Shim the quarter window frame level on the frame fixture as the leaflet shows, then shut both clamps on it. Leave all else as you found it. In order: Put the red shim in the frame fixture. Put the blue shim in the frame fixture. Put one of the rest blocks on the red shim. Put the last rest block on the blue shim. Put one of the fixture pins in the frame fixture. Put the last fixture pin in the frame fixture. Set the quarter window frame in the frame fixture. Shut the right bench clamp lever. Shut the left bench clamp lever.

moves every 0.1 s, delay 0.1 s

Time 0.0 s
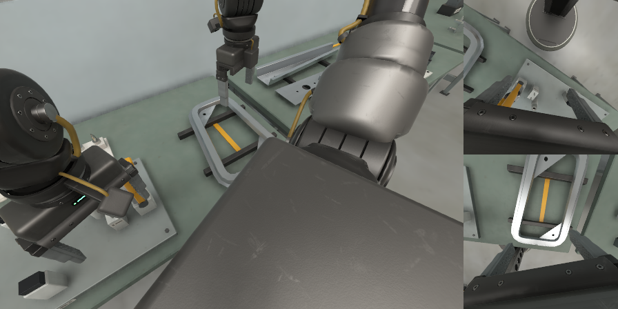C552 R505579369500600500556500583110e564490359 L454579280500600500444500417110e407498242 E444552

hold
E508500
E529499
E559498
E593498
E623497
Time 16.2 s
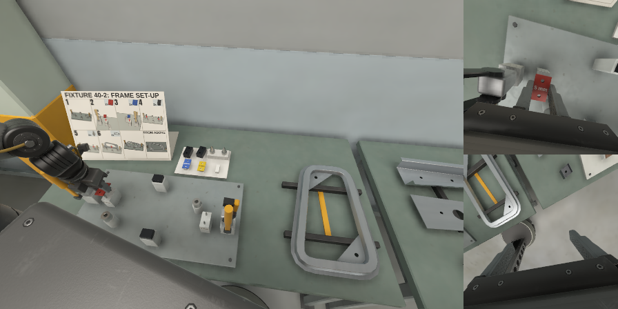C549 R635580259500600500593500463110e637490199 L389652341502599516599500488029e353554289 E522550

hold
hold
hold
L501501500503500500500
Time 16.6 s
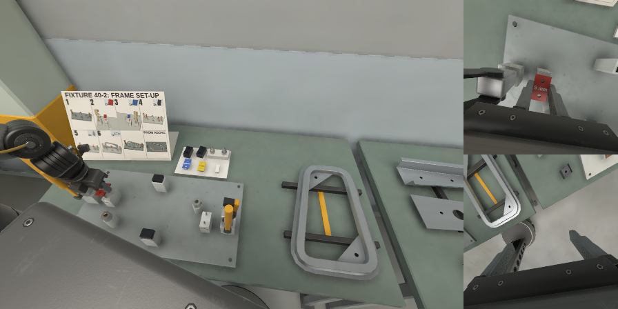C549 R635580259500600500593500463110e637490199 L389652341502599516599500488029e353554289 E522550

L502502501505499500500
L502503500
L501504500
L501506500
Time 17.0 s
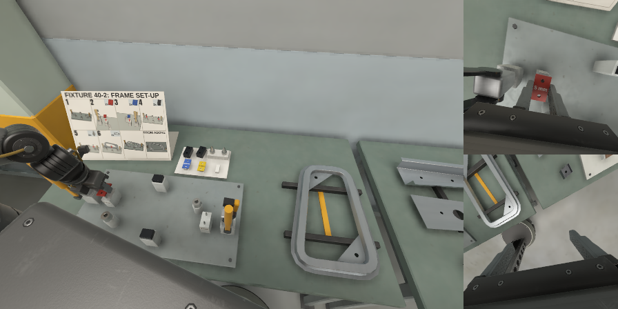C549 R635580259500600500593500463110e637490199 L389653341502598520599501489029e352554288 E522550

L501506500
L501506500
L500506499
L500506499
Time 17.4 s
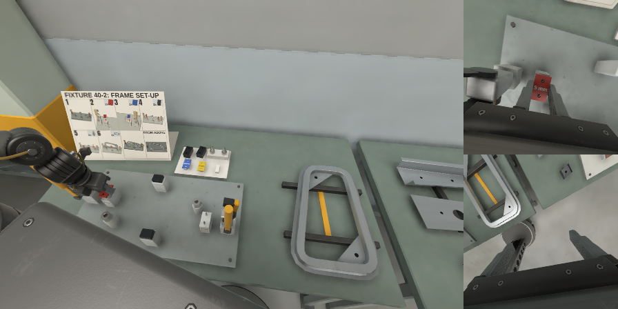C549 R635580259500600500593500463110e637490199 L389656341502598520599500489029e353554289 E522550

L500505500
L500505499e501497505
L500505499e501497504
L500503499e500498502
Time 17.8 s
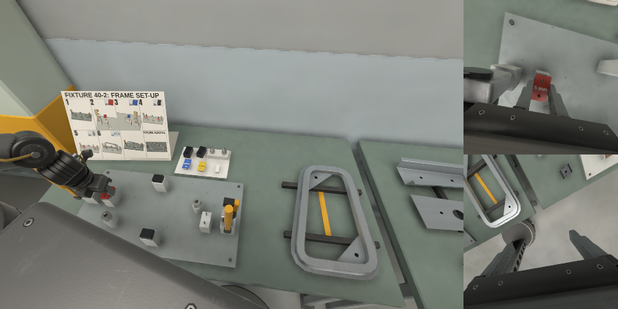C549 R635580259500600500593500463110e637490199 L389658341502598520599500489029e353554291 E522550

Le500499501
L500501499
L500501499500500500500
hold
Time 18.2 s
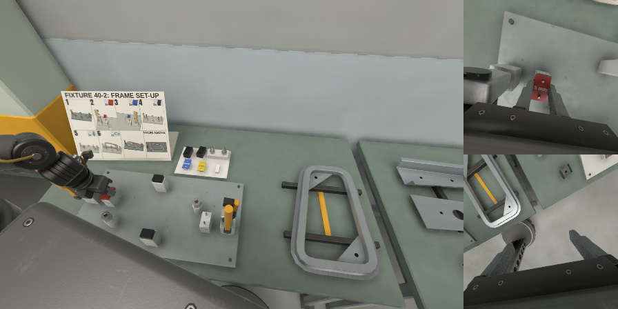C549 R635580259500600500593500463110e637490199 L389659341502598521599500489029e353553291 E522550

hold
L500500500
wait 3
L500500500500500500515
L500500500500500500511
hold
hold
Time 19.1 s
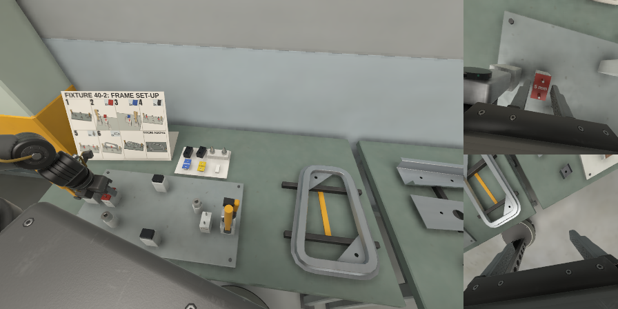C549 R635580259500600500593500463110e637490199 L389659341502598520599500489040e353553291 E522550

L500496500
L499486500
L503477503499500500500
L514471510498500500500
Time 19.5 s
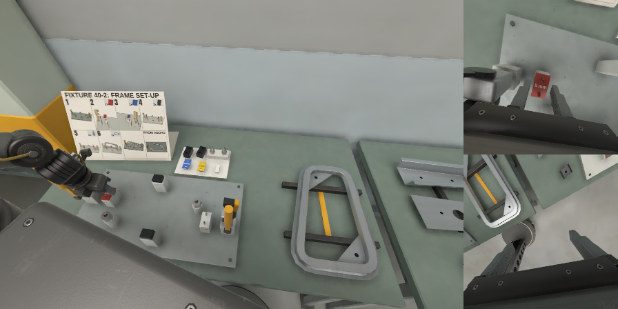C549 R635580259500600500593500463110e637490199 L389655341502598520599500489040e353553290 E522550

L527474519497501500504
L539485528496500501500
L546496532496500501500
L548499532496500501500
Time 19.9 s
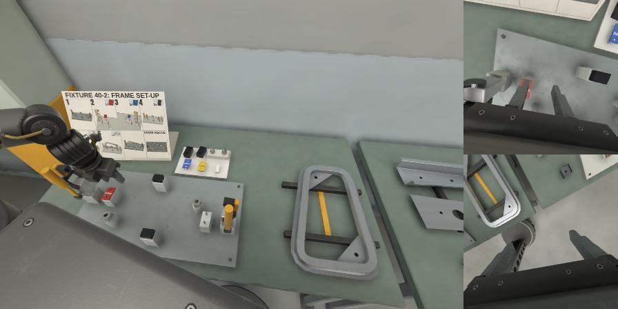C549 R635580259500600500593500463110e638490199 L401647350502599516599500489044e356552300 E522550

L546498529495500501500
L546498528495500500500e541496554
L546499530496500500500e543495549
L546500533497501500500e546495546
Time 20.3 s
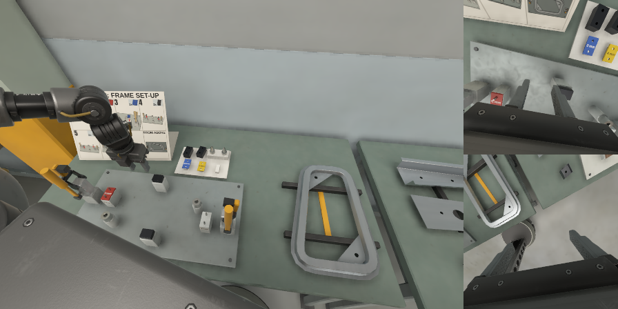C549 R635580259500600500593500463110e637490199 L420647362501600510599500489044e371551323 E522550

L545501533496501501500e549497541
L546499534496500501500
L545499532496500500504
L542504528496500500500
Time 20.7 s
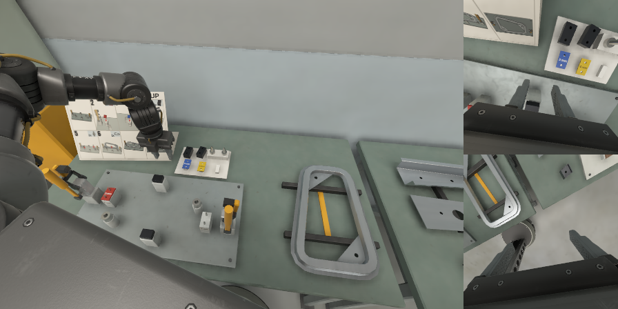C549 R635580259500600500593500463110e637491199 L438647375500600504599500489044e391550341 E522550

L535509524497500500500
L524516518
L513521512500500500500
L506524507500500500500
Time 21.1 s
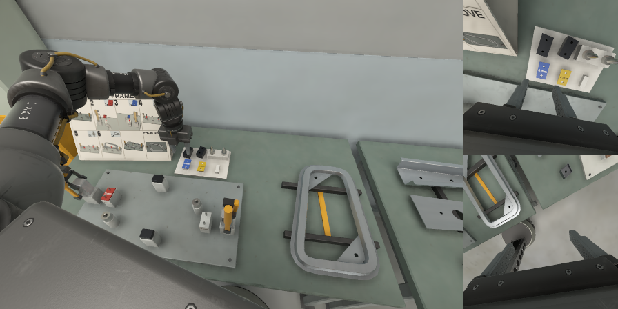C549 R635580259500600500593500463110e637491199 L451652384500600500599500489048e408553350 E522550

L503525503500500500503
L502523500
L501517499
L500508500501500500494
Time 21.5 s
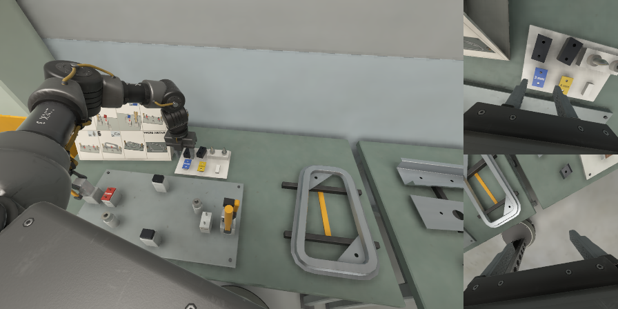C549 R635580259500600500593500463110e638491199 L453662386500600500599500489051e414560351 E522550

hold
hold
hold
L500500500
hold
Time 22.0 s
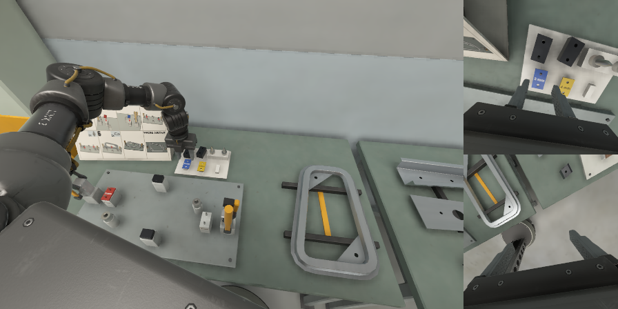C549 R635580259500600500593500463110e638491199 L452663386500600500599500489045e414561351 E522550

hold
L497509499
L495517499499501500500
L495520499
L498517500
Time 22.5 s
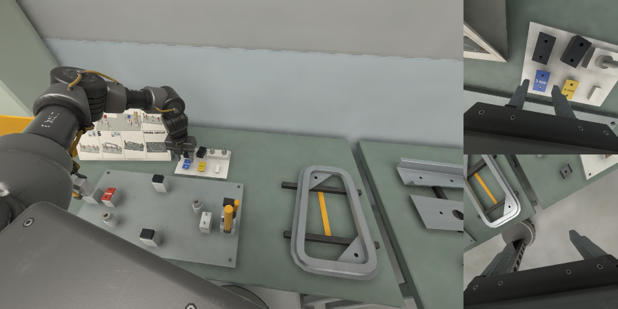C549 R635580259500600500593500463110e638491199 L451667386500600500599500488045e414563351 E522550

L500516499
L501515499
L501509499
L500503500
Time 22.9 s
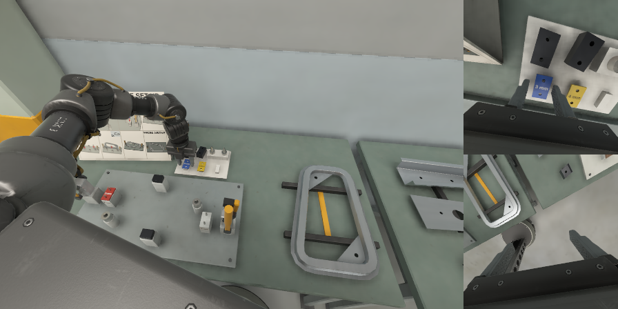C549 R635580259500600500593500463110e637491199 L451674385500600499599500488045e416567351 E522550

hold
L500500499500500500460
L500500500500500500460
L500500500500500500460
L500500500500500500460
